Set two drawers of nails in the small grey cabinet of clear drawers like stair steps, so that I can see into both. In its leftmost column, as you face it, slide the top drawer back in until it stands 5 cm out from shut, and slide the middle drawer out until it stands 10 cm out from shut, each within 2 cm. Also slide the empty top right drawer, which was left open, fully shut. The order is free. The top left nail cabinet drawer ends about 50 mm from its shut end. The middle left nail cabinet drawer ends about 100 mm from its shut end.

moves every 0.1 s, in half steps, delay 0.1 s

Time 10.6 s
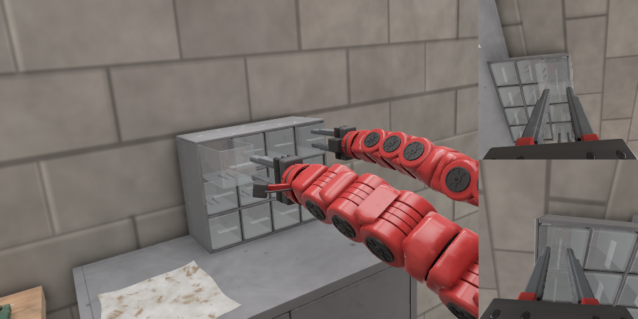C512 R548547511454500589500600499027e596554403 L503548441455500589499400500029e563563342

R493496507
R495496505
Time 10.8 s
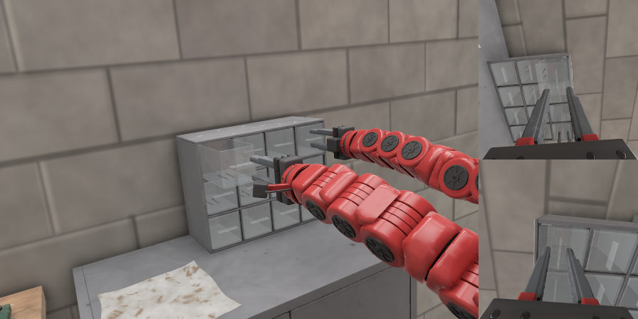C512 R547547512454500589500600499027e596553405 L503548441455500589499400500029e563563342

R496496503
R498498504
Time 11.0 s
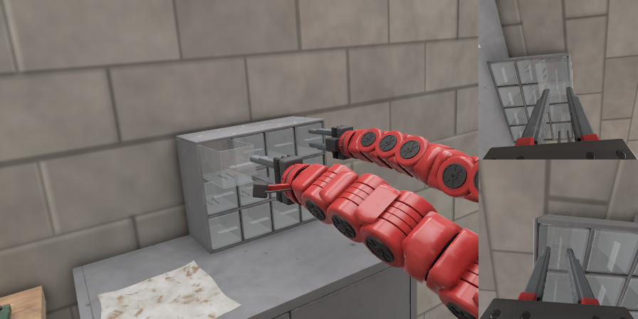C512 R546547513454501589500600499027e596553405 L503548441455500589499400500029e563563342

hold
R500498500
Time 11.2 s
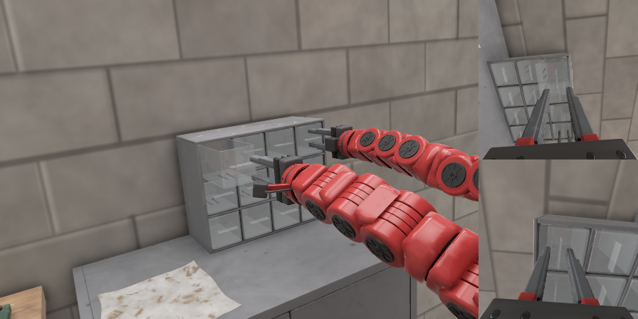C512 R546547514454500589500600499027e596553406 L503548441455500589499400500029e563563342

hold
hold
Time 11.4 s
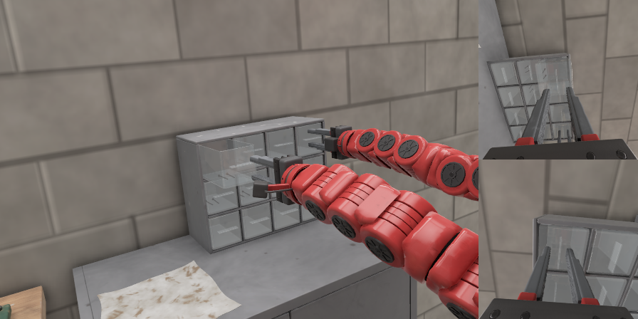C512 R546547514454500589500600499027e596553406 L503548441455500589499400500029e563563342

R505498491
R509498481
R514498468
